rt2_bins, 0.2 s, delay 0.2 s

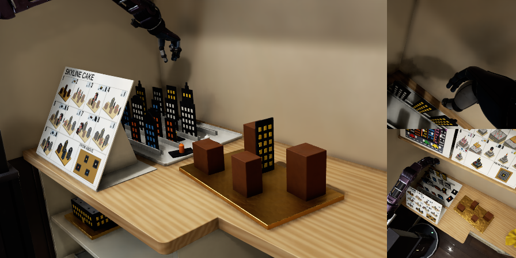R 129 -788 246, 0 0 -100, 2 -100 0, 22, tips 13 22 105, 20 57 105, 6 57 105, -8 34 55, -18 33 50. Base. Camera -1178 101 486, 76 -57 -31, -61 -79 -8

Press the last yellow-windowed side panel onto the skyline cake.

0 129 129 101 127 128 130 186 128 128 128 128 128 128 128 128 128 128 128 128 128 128 128 128 128 128
